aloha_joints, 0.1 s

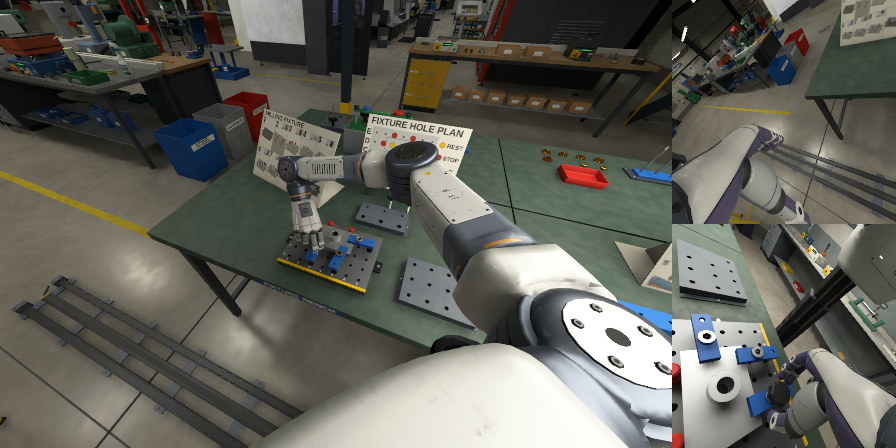R joints 84 24 -104 59 119 -100 -138, 543 -182 957, 0 1 -100, -99 15 0, 45, tips 15 17 124, 24 77 125, 6 77 125, -10 40 66, -22 39 59. L joints -8 75 46 119 80 -94 18, 412 465 1215, 0 0 -100, -100 0 0, 96, tips 15 12 123, 21 -106 124, 4 -106 125, -13 -107 122, -28 -104 102. Torso joints 784. Base. Head -28 47. Camera 121 -36 1496, 61 -32 -73, -47 -88 0
[-0.146, 1.302, 0.795, 2.077, 1.399, -1.649, 0.307, 1.00, 0.015, 0.012, 0.123, 0.021, -0.106, 0.124, 0.004, -0.106, 0.125, -0.013, -0.107, 0.122, -0.028, -0.104, 0.102, 1.458, 0.422, -1.807, 1.032, 2.073, -1.748, -2.404, 0.47, 0.015, 0.017, 0.124, 0.024, 0.077, 0.125, 0.006, 0.077, 0.125, -0.010, 0.040, 0.066, -0.022, 0.039, 0.059, 0.784, 0.000, 0.000, 0.000, -0.485, 0.813]

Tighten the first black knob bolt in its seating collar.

[-0.146, 1.301, 0.795, 2.075, 1.399, -1.649, 0.305, 1.00, 0.015, 0.012, 0.123, 0.021, -0.106, 0.124, 0.004, -0.106, 0.125, -0.013, -0.107, 0.122, -0.028, -0.104, 0.102, 1.460, 0.419, -1.810, 1.031, 2.068, -1.748, -2.400, 0.47, 0.015, 0.017, 0.124, 0.024, 0.077, 0.125, 0.006, 0.077, 0.125, -0.010, 0.039, 0.065, -0.021, 0.039, 0.059, 0.784, 0.000, 0.000, 0.000, -0.484, 0.813]
